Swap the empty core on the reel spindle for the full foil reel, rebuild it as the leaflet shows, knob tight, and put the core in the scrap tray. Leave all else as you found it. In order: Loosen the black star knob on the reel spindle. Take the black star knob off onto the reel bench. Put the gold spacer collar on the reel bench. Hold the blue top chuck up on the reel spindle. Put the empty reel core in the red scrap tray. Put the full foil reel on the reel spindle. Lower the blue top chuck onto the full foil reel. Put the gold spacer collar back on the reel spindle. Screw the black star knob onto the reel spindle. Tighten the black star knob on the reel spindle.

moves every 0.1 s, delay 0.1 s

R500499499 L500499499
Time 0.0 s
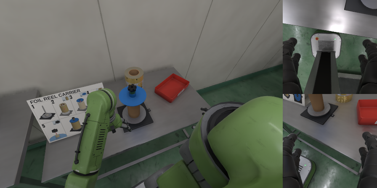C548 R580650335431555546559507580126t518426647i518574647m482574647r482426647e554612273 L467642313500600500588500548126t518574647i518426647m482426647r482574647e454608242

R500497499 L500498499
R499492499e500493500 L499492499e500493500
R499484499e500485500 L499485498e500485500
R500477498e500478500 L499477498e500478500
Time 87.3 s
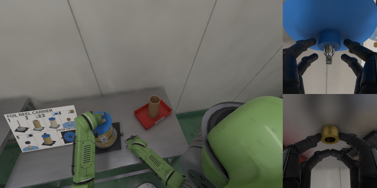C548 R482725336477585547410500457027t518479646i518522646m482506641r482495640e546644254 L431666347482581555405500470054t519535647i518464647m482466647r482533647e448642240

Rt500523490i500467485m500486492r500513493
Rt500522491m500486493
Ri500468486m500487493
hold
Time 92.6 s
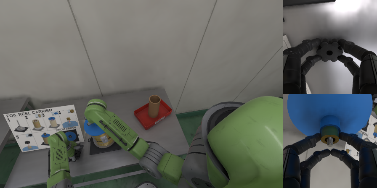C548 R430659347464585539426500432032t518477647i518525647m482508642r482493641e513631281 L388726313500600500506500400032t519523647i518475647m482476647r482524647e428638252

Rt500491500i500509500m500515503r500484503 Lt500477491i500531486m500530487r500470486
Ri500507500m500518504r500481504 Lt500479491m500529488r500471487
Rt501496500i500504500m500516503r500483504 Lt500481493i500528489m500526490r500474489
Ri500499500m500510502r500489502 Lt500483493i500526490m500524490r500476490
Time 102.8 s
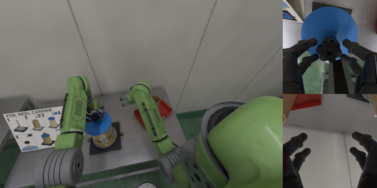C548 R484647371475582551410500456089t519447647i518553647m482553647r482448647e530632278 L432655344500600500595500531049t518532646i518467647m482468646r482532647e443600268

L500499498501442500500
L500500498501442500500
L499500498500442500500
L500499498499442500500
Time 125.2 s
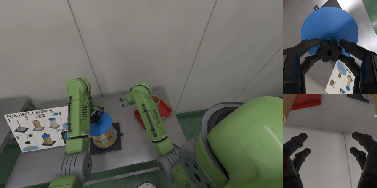C548 R484649371475582551410500456089t519447647i518553647m482553647r482448647e530633277 L432657344500600500455500411036t518526647i518473647m482474647r482527646e442620272

Lt500496500i500499500r500497501
L499499498500502500500t500492498i500512497m500513496r500488497
L499499498500510500500t500480492i500530488m500531487r500471488
L499499499500519500500t500474487i500540480m500541478r500462480
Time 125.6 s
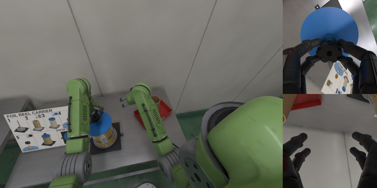C548 R484649371475582551410500456089t519447647i518553647m482553647r482448647e530633277 L432657344500600500459500409030t518522646i518475646m482476647r482523646e442621272

L499499499501534500500t500478490i500536483m500536482r500466484
L499499498501549500500t500480491i500532486m500532485r500469486
L499499498500557500500t500482492i500529487m500530486r500471487
L500499499500558500500t500483493i500528488m500528488r500473488
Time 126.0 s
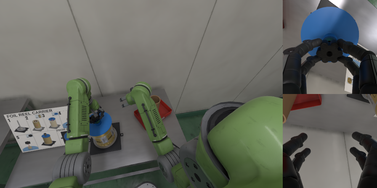C548 R484649371475582551410500456089t519447647i518553647m482553647r482448647e530633278 L432657344500600500417500444027t519520645i518477646m482478646r482522646e442620271

L500499499500558500500i500527489r500474489
L500499498500558500500t499483493m500527488
L500499498500559500500
L501499498500559500500t500484493i500526489
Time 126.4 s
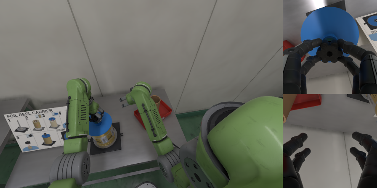C548 R484649371475582551410500456089t519447647i518553647m482553647r482448647e530633278 L432657344500600500403500523027t519521645i518477646m482478646r482522646e443616271

L501499498500558500500
L501499498500558500500
L501499498500558500500t500482493i500528489m500528488r500471488
L501499498500558500500t499481492i500528488m500529487r500471487
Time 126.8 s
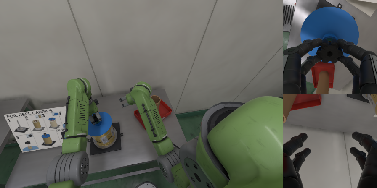C548 R484649370475582551410500456089t519447647i518553647m482553647r482448647e530633277 L432657344500600500451500587027t519521645i518478646m482478646r482523646e443613269

L501499498500558500500r500470487
L501499497500558499500
L501499497500558499500t500481492
L501499497500558500500
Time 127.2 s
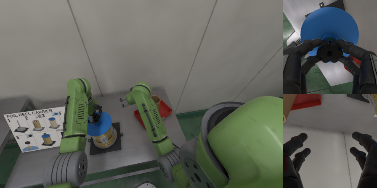C548 R484649370475582551410500456089t519447647i518553647m482553647r482448647e530633277 L432657344500600500531500595027t518521645i518478646m482478646r482523646e443609268

L501498496500558500500
L501499496500558500500t500485495i500522492m500522492r500477492
L501499496500558500500t500495499i500508498m500508498r500492498
L501498496500554500500t500501500i500499500m500499500r500501500
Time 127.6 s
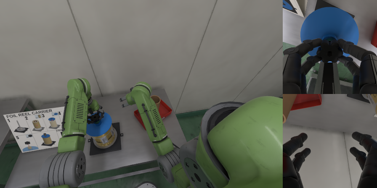C548 R484649370475582551410500456089t519447647i518553647m482553647r482448647e530633277 L432657344500600500591500542028t519521646i518477646m482478646r482523646e443606267

L501499496500535500500t500501500m500499500r500501500
L500499497500514500500t500502500i500499500m500498500r500501500
Lt500503500i500500499m500497500r500501500
Lt499507500i500497499m500493500r500504499
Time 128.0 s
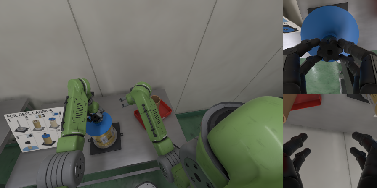C548 R484649371475582551410500456089t519447647i518553647m482553647r482448647e530633278 L432657344500600500600500501033t519523646i518473647m482477646r482526646e443603268

Lt499510500i500494499m500492500r500506499
L500499498500500500500t499509500i500494500r500506500
L500499498t500504501i500497501r500503501
L500500498500499500500t500500501
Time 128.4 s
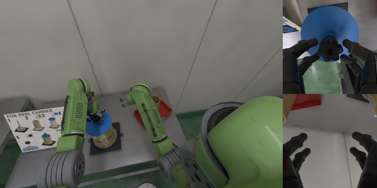C548 R484649371475582551410500456089t519447647i518553647m482553647r482448647e530633277 L432657344500600500600500501047t518532646i518469646m482469646r482531646e443603268

L500500499500490500500
L500499499500479500500
L500499499500465500500
L500499499500454500500
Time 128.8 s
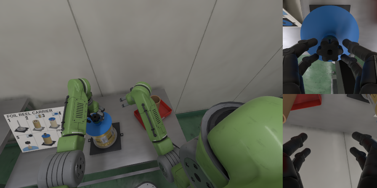C548 R484649371475582551410500456089t519447647i518553647m482553647r482448647e530633278 L432657344500600500598500521048t518532647i518468647m482468646r482532647e443604268

L500500498500448500500
L500499498500447500500
L500499498500447500500
L500499499500446500500
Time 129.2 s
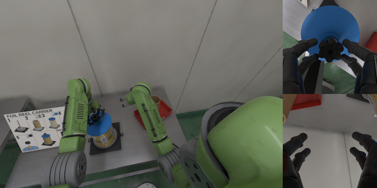C548 R484649371475582551410500456089t519447647i518553647m482553647r482448647e530633278 L432657344500600500559500581048t518532647i518468647m482468646r482532647e443607268

L500499499500446500500
L500499499500447500500
L500500499500447500500
L500500498500449500500t500497500i500503500m500502501r500497500
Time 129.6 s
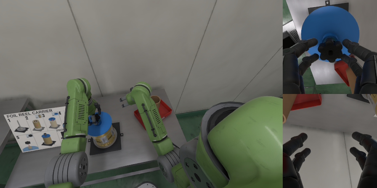C548 R484649371475582551410500456089t519447647i518553647m482553647r482448647e530633278 L432657344500600500487500599048t518532647i518468647m482468646r482532647e443611269

L500499498500458500500t500495500i500505500m500504501r500495500
L500499499500470500500t500495500i500505500m500505500r500495500
L500499499500482500500t500495500i500505500m500506500r500495500
L500499499500491500500t500495500i500505500m500506500r500495500
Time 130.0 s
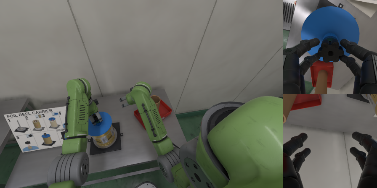C548 R484649371475582551410500456089t519447647i518553647m482553647r482448647e530633278 L432657344500600500440500580040t518528647i518472647m482471647r482528647e443614270

Lt500495500i500505500m500505500r500495500
L500500498500499500500t500499500i500505500m500506500r500495500
Li500505500m500502500r500500499
Lt500492498i500509497m500509497r500491497
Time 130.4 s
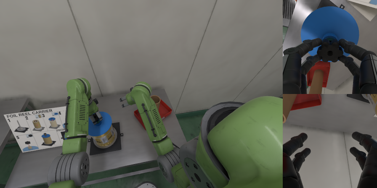C548 R484649371475582551410500456089t519447647i518553647m482553647r482448647e530633277 L432657344500600500433500575032t518525647i518477647m482477647r482525647e443614270

L500500498500502500500t500479492i500524489m500526489r500473489
L500500499500510500500t500469486i500538480m500539479r500459479
L500499499500521500500t500467484i500541477m500541476r500456476
L501499498500535500500
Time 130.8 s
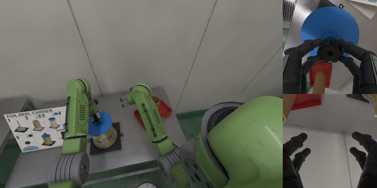C548 R484649371475582551410500456089t519447647i518553647m482553647r482448647e530633277 L432658344500600500440500580027t518522646i518479646m482479646r482523646e443614270

L501498498500545500500t500469485i500541477
L501498498500542500500
L501498498500535500500
L501498498500530500500
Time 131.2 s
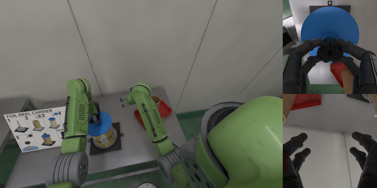C548 R484649370475582551410500456089t519447647i518553647m482553647r482448647e530633277 L432658344500600500491500600026t519521646i518478646m482480646r482523646e443612269

L501498498500528500500
L501498497500528500500t499471485i500543475m500539477
L502498497500528500500
L502498497500523500500
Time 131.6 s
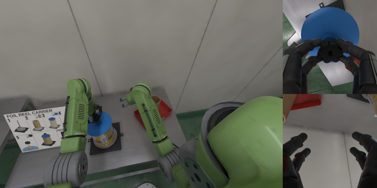C548 R484649370475582551410500456089t519447647i518553647m482553647r482448647e530633277 L432658344500600500528500596026t519520646i518478646m482482645r482525646e443610268

L502498497500516500500m500537479
L502498497500513500500
L502498497500512500500
L502498498500513500500
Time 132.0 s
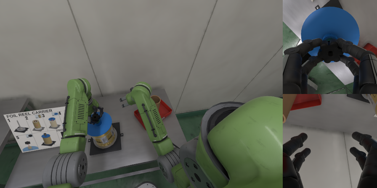C548 R484649370475582551410500456089t519447647i518553647m482553647r482448647e531633277 L432658344500600500544500590025t520519646i518478646m482483645r482526646e443609268

L502498498501513500500
L501498498501513500500t497473486i501544474m501534480r501454475
L501498498500512500500
L501498498500513500500
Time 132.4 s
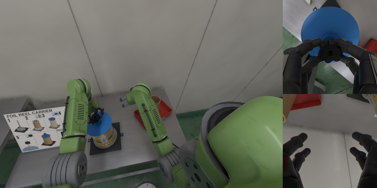C548 R484649370475582551410500456089t519447647i518553647m482553647r482448647e530633277 L432658344500600500556500583025t521518645i518477646m482484645r482527646e443609268

L502498498500513500500
L501498498500513500500t498475487i501544475m501533481r501451472
L501498498500513500500i501544475m501532481r501451472
L500498499500519500500t498476488i501546473m501531481r501451472
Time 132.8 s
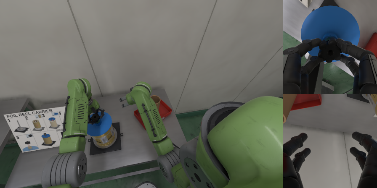C548 R484649370475582551410500456089t519447647i518553647m482553647r482448647e530633277 L432658344500600500567500575025t520517645i518476646m482486645r482526646e443608268

L500498499500525500500i501547473m501530482r501451472
L500498499500523500500i501546474m501529482r501452472
L500498500500518499500i502545475m502528483r502456476
L501498501500515499500t493477488i502547472m502525484r502468482
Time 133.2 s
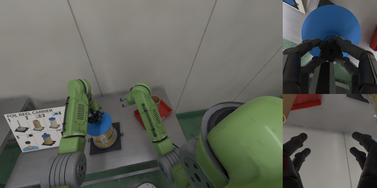C548 R484649371475582551410500456089t519447647i518553647m482553647r482448647e530633278 L432658344499600500582501557023t524515644i518475646m482490644r482515643e443607268

L501498501500514499500t493478488i502546473m502526484r502468481
L501499499500500500500i502545474m502525484r502467481
Li502545474m503525484r503467481
Li503545475m503525485r503468482
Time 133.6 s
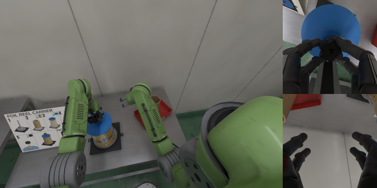C548 R484649371475582551410500456089t519447647i518553647m482553647r482448647e530633278 L432658344500600500584500554024t524516644i518476646m482490644r482514644e443607268

Li503545474m503525485r503469482
Lt492477488i503545474m503525485r503468482
Lt493477488i502544476m503524486r503469483
L501500500501498500500t497488495i502523492m502512494r502484493
L501500500501496500500t500501500i500501500m500500501r500499500
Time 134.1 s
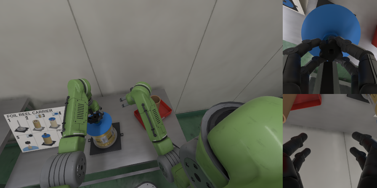C548 R484649371475582551410500456089t519447647i518553647m482553647r482448647e530633278 L432658343500600499585501553024t524515644i518476646m482490644r482515644e443607268

L500500500501494500500i500499500m500499500r500501500
L500500500501492500500t499502500i500499500m500499500r500502500
L500500500501491500500t498502500i500499500m500499499r500503500
L500500501501491500500t498503500i500498500m500498499r500505500
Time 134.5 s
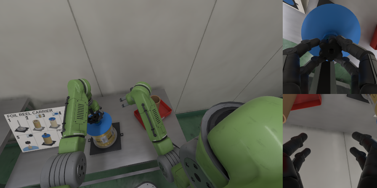C548 R484649371475582551410500456089t519447647i518553647m482553647r482448647e530633278 L432658344500600500582500557028t526517644i518473647m482488645r482514644e443607268

L499500501501492500500t496510501i500492500m500484501r500516502
L499499501500492500500t494515502i500492500m500479502r500522503
L499493502500493500500t492511502i500497500m500488502
L500484504t492514501i500495500m500492501r500529503
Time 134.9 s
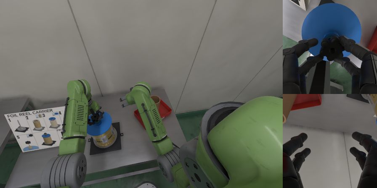C548 R484649371475582551410500456089t519447647i518553647m482553647r482448647e530633279 L432658343500600500575500566041t525525645i518467647m482475646r482516643e443608268

L500476504502496500500t492519500i500490500m500491500r500537501
L498468504506494500500t492524498i500485500m500485500r500545498
L495463503511490499500t491528497i500482500m500482500r500552494
L489480492511485498500t497516499i500482500m500482500r500528496
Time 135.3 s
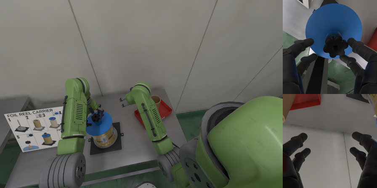C548 R484649371475582551410500456089t519447647i518553647m482553647r482448647e531633278 L432655342500600499572500570066t521542646i518460647m482465646r482530647e444606267

L484488488513481498500t502505501i500487500m500486500r500502501
L480489486514480498500t503497502i500494500r500490504
L480489487515480498500i500500499r500489504
L481490488515480499500
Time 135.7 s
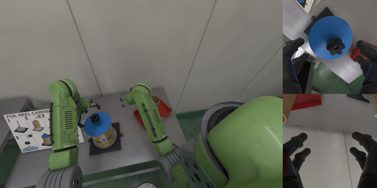C548 R484649371474582551410499456089t519447647i518553647m482553647r482448647e530633278 L425645340499598520552483584104t517560646i518440647m482443647r482565645e441612257

L483490489514480499500
L484490489514481499500r500499500
L484490489514481499500
L484491489513482499500
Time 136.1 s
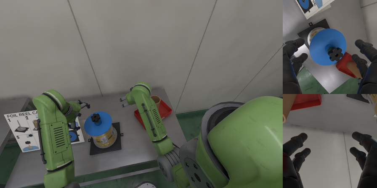C548 R484649371475582551410500456089t519447647i518553647m482553647r482448647e530633278 L418640336493592539527464589100t518558646i518442646m482442647r482558647e441620247

L486491491511484499500
L490494493508488499500
L495496496505493500500
L498499498
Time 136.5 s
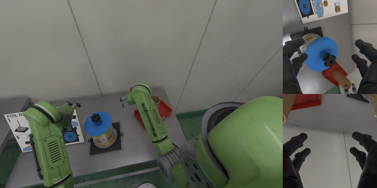C548 R484649371475582551410500456089t519447647i518553647m482553647r482448647e530633278 L412637333484585551506449586100t518558646i518442646m482442647r482558647e442625240

hold
L500500499500500500500
hold
hold
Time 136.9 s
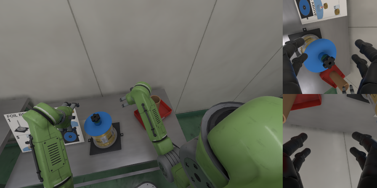C548 R484649371475582551410500456089t519447647i518553647m482553647r482448647e530633278 L411637333483584552504448585100t518558646i518442646m482442647r482558647e443626239

hold
hold
hold
hold
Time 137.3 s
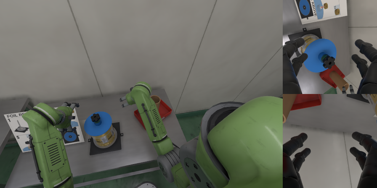C548 R484649371475582551410500456089t519447647i518553647m482553647r482448647e530633278 L411637333483584552504448585100t518558646i518442646m482442647r482558647e443626239

hold
hold
hold
hold
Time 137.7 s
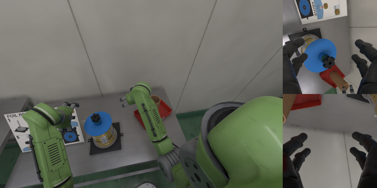C548 R484649371475582551410500456089t519447647i518553647m482553647r482448647e530633278 L411637333483584552504448585100t518558646i518442646m482442647r482558647e443626239

done
